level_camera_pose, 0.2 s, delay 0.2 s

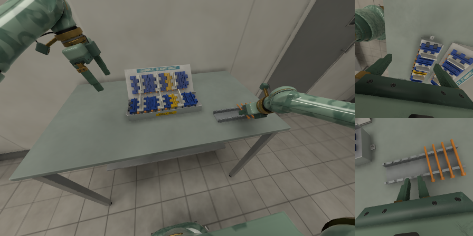R 341 417 445, -12 81 57, 98 1 20, 19. L -278 215 413, 20 98 4, -19 0 98, 110. Base. Head -11 46. Camera 1344, 0 72 70, 100 0 0
R585604361488581557598501520019 L430554353520598504481500598110 B500500500 E500500

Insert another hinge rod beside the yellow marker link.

R599607361489582557598500520019 E501500
